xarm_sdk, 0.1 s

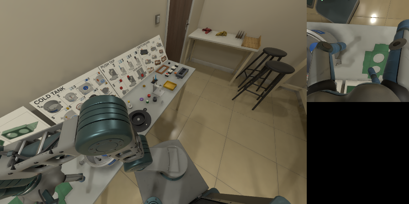R 174 448 142, 0 -1 -100, 21 98 -1, 99, tips 0 -57 158, 124 0 138, 0 61 158, -124 0 138. Base. Camera 9 130 680, 58 -28 -77, -43 -90 0
arm.set_servo_cartesian([174.4, 448.3, 141.9, -179.7, 0.2, 167.8])
arm.set_gripper_position(524)
arm.move_thumb(0.0, -57.3, 157.7)
arm.move_index(124.3, 0.0, 137.8)
arm.move_middle(0.0, 60.6, 157.8)
arm.move_ring(-123.9, 0.0, 138.3)
base.move(0.0, 0.0, 0.0)

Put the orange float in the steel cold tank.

arm.set_servo_cartesian([144.9, 493.7, 135.7, -180.3, -0.1, 168.8])
arm.set_gripper_position(415)
arm.move_thumb(0.0, -45.3, 157.7)
arm.move_index(124.3, 0.0, 137.9)
arm.move_middle(0.0, 48.6, 157.8)
arm.move_ring(-124.4, 0.0, 138.2)
base.move(0.1, 0.0, 0.0)
